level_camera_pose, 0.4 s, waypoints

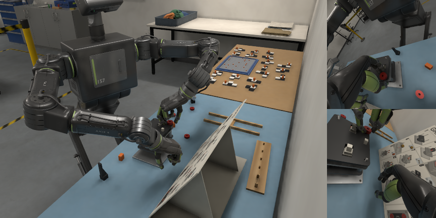R 3 615 678, 0 100 0, 85 0 52, 31, tips 15 24 125, 24 70 125, 6 69 125, -10 40 66, -21 39 59. L 19 542 850, 0 100 0, 100 0 -2, 28, tips 17 -26 124, 24 -70 125, 5 -68 125, -10 -41 58, -22 -40 54. Base. Camera 673, -1 50 87, 100 2 0
R501654419500600500585500552031t500500500i500500500m500500500r500500500l500500500 L505636462500600500600500498028t500500500i500500500m500500500r500500500l500500500 B500500500

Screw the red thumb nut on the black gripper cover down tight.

L505634462500600499595500531029t498501500i500501500m501500500r500501505l501501505
